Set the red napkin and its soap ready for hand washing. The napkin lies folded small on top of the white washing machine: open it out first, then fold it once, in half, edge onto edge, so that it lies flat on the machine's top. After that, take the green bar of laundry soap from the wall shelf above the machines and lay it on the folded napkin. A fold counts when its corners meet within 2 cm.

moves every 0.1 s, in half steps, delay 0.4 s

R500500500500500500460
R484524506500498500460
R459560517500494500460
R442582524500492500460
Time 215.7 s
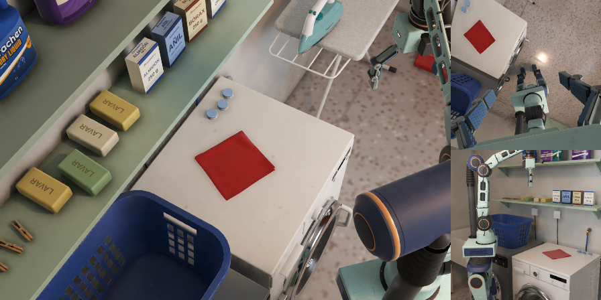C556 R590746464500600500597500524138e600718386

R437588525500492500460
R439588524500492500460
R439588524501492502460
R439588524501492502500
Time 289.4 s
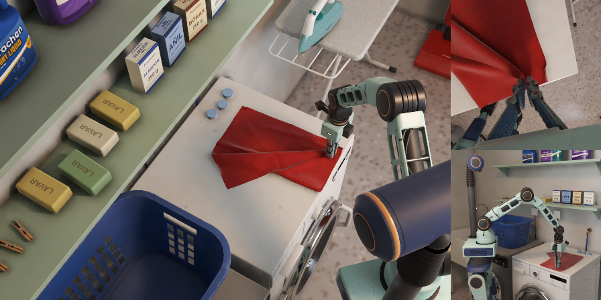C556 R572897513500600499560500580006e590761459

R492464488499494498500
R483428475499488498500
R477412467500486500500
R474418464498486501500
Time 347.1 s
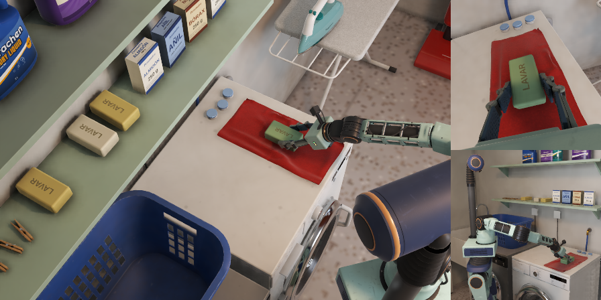C556 R535896527437567540553500585065e649813458

hold
hold
hold
hold
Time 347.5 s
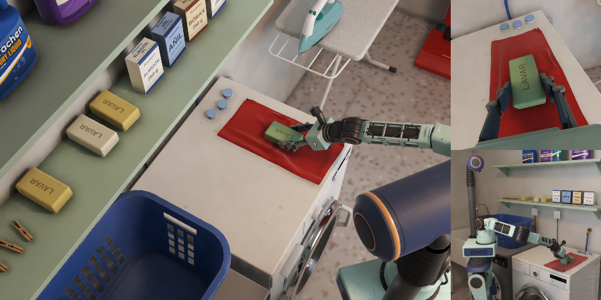C556 R535896527437567540554501584065e650814458

R500500500502500499523
hold
hold
hold
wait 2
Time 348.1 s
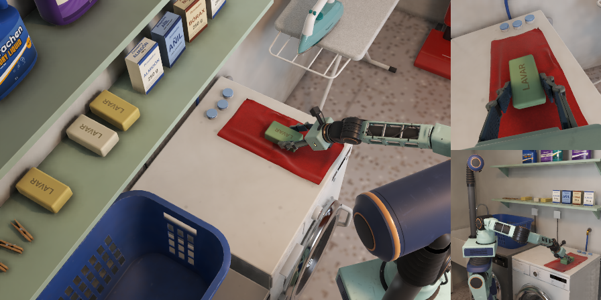C556 R535896527437567540553500585068e650814458

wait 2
R500496500
R505476496
R510450494
R513424491
R512404490
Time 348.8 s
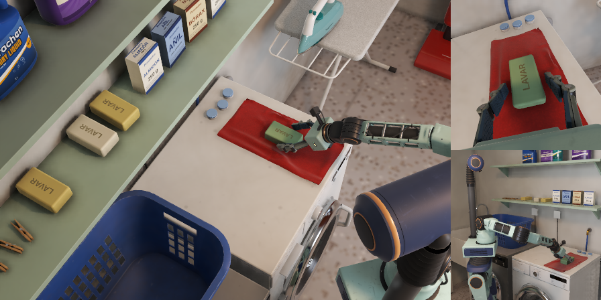C556 R535896527437567540554500584088e650814458

R512396490
R511394491e509416479
R508398491e513434475
R506404492e513448475
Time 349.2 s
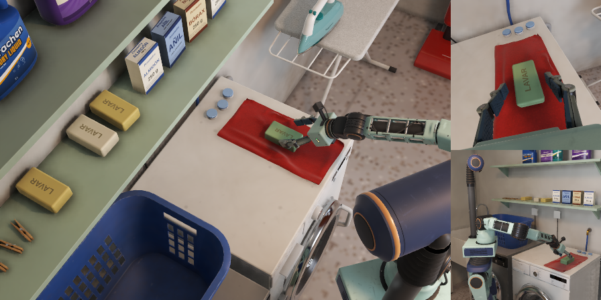C556 R537886526437567540554499584088e652806457

R503438495498498501500e507466483
R502480499e503492495
R500498503
hold
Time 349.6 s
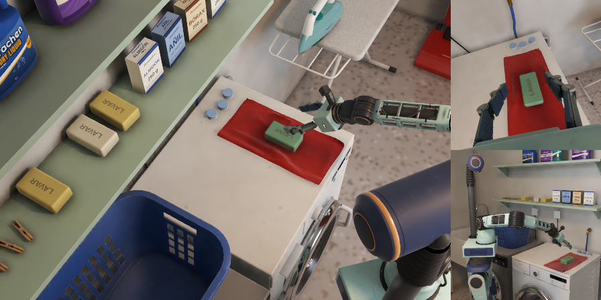C556 R540864524438567541554499584088e655789452

hold
hold
hold
hold
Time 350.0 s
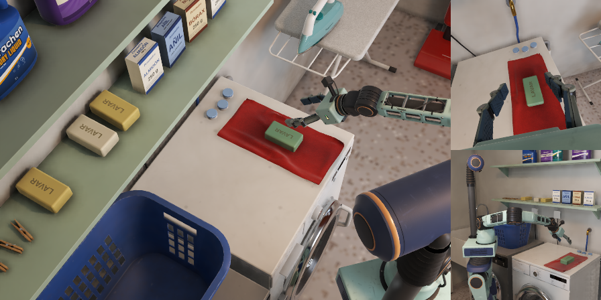C556 R541856524437567540554500584088e656784450

hold
hold
hold
hold
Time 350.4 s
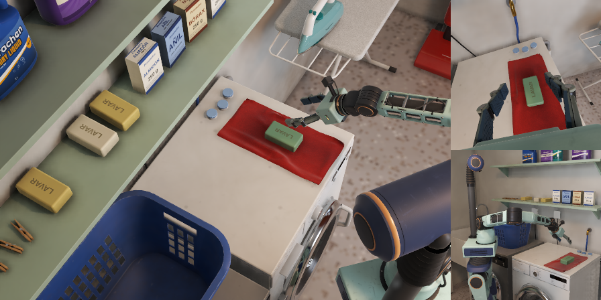C556 R541856524437567540553500585088e656785450

hold
hold
hold
hold
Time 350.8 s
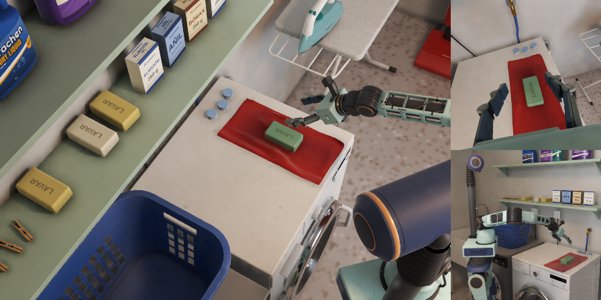C556 R541856524437567540553500585088e656785450

done
